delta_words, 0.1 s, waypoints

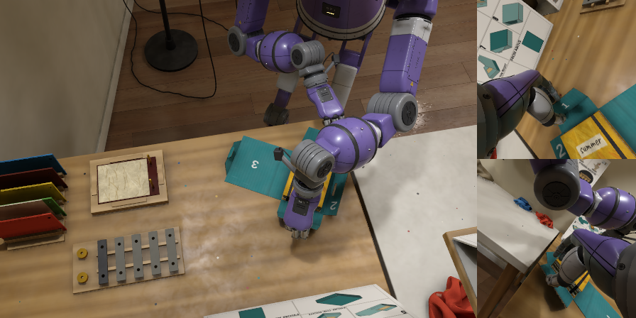R 260 1022 621, 15 91 -39, 30 -42 -86, 43, tips 16 17 124, 21 75 126, 4 75 125, -13 76 122. L 155 1019 382, 26 94 24, 35 -32 88, 32, tips 15 -22 124, 20 -67 124, 4 -71 125, -12 -72 122. Base. Camera 1902, 0 88 47, 100 0 0

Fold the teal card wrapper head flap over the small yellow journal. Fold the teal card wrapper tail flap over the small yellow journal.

R left 4 up 2 near 8 tipleft 1 close 13t491513497i500500500m500501500r500499500 L right 3 down 1 away 6 tipaway 1 close 5t500500500i501512497r500499500 B500500500
